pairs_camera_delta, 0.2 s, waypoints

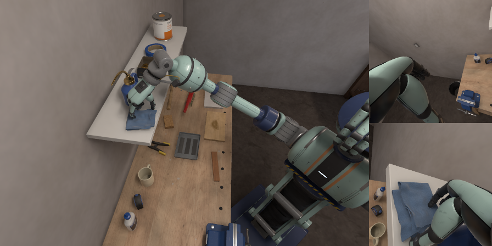R -170 -47 794, -15 53 84, -76 48 -44, 45, tips 26 -3 124, 21 81 125, 6 33 91, -10 31 87. L 377 15 452, 0 64 77, 81 -45 38, 96, tips 15 12 123, 21 -106 124, 4 -106 125, -13 -107 122. Camera 1144, 0 -64 -76

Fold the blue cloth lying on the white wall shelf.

R: position x=+0 y=-13 z=-12 rotation rx=-0.7 ry=-0.2 rz=+0.4 grip=+3 thumb thumb_x=-2 thumb_y=-3 thumb_z=+0 index index_x=+0 index_y=+0 index_z=+0 middle middle_x=+0 middle_y=+0 middle_z=+0 ring ring_x=+0 ring_y=+0 ring_z=+1 | L: position x=+0 y=+0 z=+1 rotation rx=+0.0 ry=+0.0 rz=+0.1
